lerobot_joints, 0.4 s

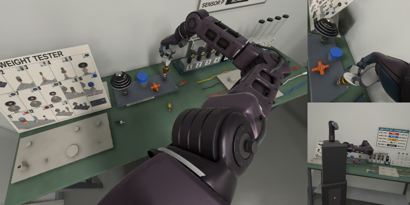R joints 133 106 -122 99 87 -64 -12, 383 -495 179, 1 0 -100, 99 10 1, 19, tips 13 23 104, 20 54 106, 5 54 105, -9 35 47, -18 36 43. Torso joints 739. Base. Head -50 56. Camera 95 -59 568, 36 -42 -83, -77 -64 0
{"j1.pos": 132.6, "j2.pos": 106.4, "j3.pos": -122.5, "j4.pos": 99.3, "j5.pos": 87.4, "j6.pos": -63.8, "j7.pos": -11.7, "grip.pos": 23, "thumb_x.pos": 12.7, "thumb_y.pos": 23.0, "thumb_z.pos": 104.0, "index_x.pos": 19.6, "index_y.pos": 54.3, "index_z.pos": 105.5, "middle_x.pos": 5.3, "middle_y.pos": 54.4, "middle_z.pos": 104.9, "ring_x.pos": -8.7, "ring_y.pos": 35.2, "ring_z.pos": 46.8, "little_x.pos": -18.3, "little_y.pos": 35.5, "little_z.pos": 42.6, "t1.pos": 739.3, "forward.pos": 0.0, "left.pos": 0.0, "turn_left.pos": 0.0, "pan.pos": -49.9, "tilt.pos": 56.3}

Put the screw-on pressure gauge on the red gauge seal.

{"j1.pos": 132.5, "j2.pos": 106.3, "j3.pos": -122.7, "j4.pos": 99.0, "j5.pos": 87.9, "j6.pos": -63.5, "j7.pos": -12.4, "grip.pos": 5, "thumb_x.pos": 14.8, "thumb_y.pos": 42.4, "thumb_z.pos": 97.5, "index_x.pos": 18.5, "index_y.pos": 44.1, "index_z.pos": 102.3, "middle_x.pos": 4.3, "middle_y.pos": 45.3, "middle_z.pos": 101.2, "ring_x.pos": -8.8, "ring_y.pos": 35.3, "ring_z.pos": 46.6, "little_x.pos": -18.0, "little_y.pos": 35.5, "little_z.pos": 42.5, "t1.pos": 739.3, "forward.pos": 0.0, "left.pos": 0.0, "turn_left.pos": 0.0, "pan.pos": -49.9, "tilt.pos": 56.3}
